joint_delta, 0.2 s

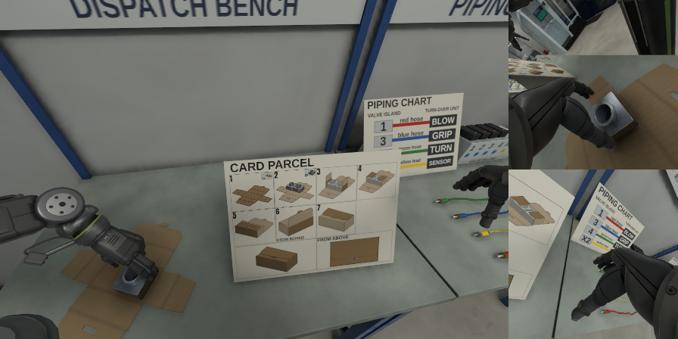R joints 99 74 -85 113 -106 73 -139, 514 -324 222, 0 0 -100, 100 0 0, 81, tips 13 -10 103, 18 89 104, 3 89 105, -11 90 102, -24 88 86. L joints 64 110 -87 128 124 -59 -88, 254 352 58, 0 0 -100, -3 100 0, 81, tips 13 8 103, 19 -87 105, 5 -89 105, -9 -35 50, -19 -35 45. Torso joints 705. Base. Camera 133 24 535, 73 21 -64, 28 -96 0

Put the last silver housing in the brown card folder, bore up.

R500499500498500500500500 L507440560491482515639500t500504499i500498500m500499500r500500503l501501503 B500500500
